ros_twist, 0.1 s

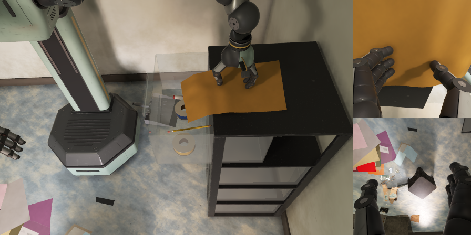R 554 78 938, 0 0 -100, 0 100 0, 126, tips 0 -75 145, 23 74 147, 0 74 147, -23 74 147. L 304 765 905, -1 -1 -100, 7 -100 1, 65, tips 0 42 145, 23 -42 147, 0 -41 146, -23 -41 147. Camera 896 646 1560, -57 -7 -82, -2 100 -8

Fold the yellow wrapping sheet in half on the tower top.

right_twist: {linear: {x: 0.000, y: 0.000, z: 0.000}, angular: {x: 0.00, y: 0.00, z: 0.00}}
right_gripper: {position: 0.126}
right_thumb: {thumb_x: 0.000, thumb_y: 0.000, thumb_z: 0.000}
right_index: {index_x: 0.000, index_y: 0.000, index_z: 0.000}
right_middle: {middle_x: 0.000, middle_y: 0.000, middle_z: 0.000}
right_ring: {ring_x: 0.000, ring_y: 0.000, ring_z: 0.000}
left_twist: {linear: {x: -0.001, y: 0.001, z: -0.014}, angular: {x: 0.00, y: 0.00, z: 0.00}}
left_gripper: {position: 0.065}
left_thumb: {thumb_x: 0.000, thumb_y: 0.000, thumb_z: 0.000}
left_index: {index_x: 0.000, index_y: 0.000, index_z: 0.000}
left_middle: {middle_x: 0.000, middle_y: 0.000, middle_z: 0.000}
left_ring: {ring_x: 0.000, ring_y: 0.000, ring_z: 0.000}
